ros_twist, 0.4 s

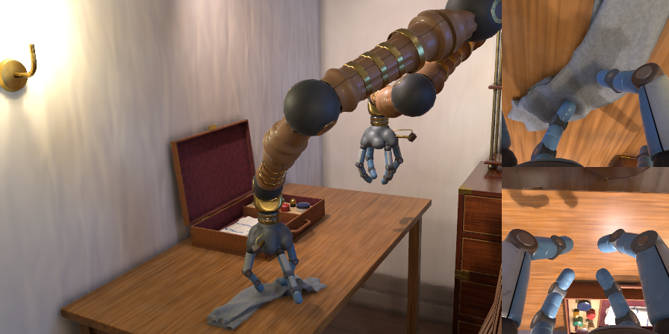R 381 -240 979, 0 0 -100, 78 62 0, 52, tips 0 -36 179, 36 0 179, 0 36 179, -36 0 179. L 570 296 809, 0 0 -100, 66 75 0, 49, tips 0 35 179, 146 0 158, 0 -34 179, -146 0 158. Base. Camera 44 1550 1484, 40 -88 -25, -91 -40 -5

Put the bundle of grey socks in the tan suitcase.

right_twist: {linear: {x: -0.001, y: 0.000, z: 0.000}, angular: {x: 0.00, y: 0.00, z: 0.00}}
right_gripper: {position: 0.052}
right_thumb: {thumb_x: 0.000, thumb_y: 0.000, thumb_z: 0.000}
right_index: {index_x: 0.000, index_y: 0.000, index_z: 0.000}
right_middle: {middle_x: 0.000, middle_y: 0.000, middle_z: 0.000}
right_ring: {ring_x: 0.000, ring_y: 0.000, ring_z: 0.000}
left_twist: {linear: {x: 0.001, y: 0.001, z: -0.023}, angular: {x: 0.00, y: 0.00, z: 0.00}}
left_gripper: {position: 0.051}
left_thumb: {thumb_x: 0.000, thumb_y: 0.000, thumb_z: 0.000}
left_index: {index_x: 0.000, index_y: 0.000, index_z: 0.000}
left_middle: {middle_x: -0.002, middle_y: -0.003, middle_z: -0.001}
left_ring: {ring_x: 0.000, ring_y: 0.000, ring_z: 0.000}
cmd_vel: {linear: {x: 0.000, y: 0.000}, angular: {z: 0.000}}
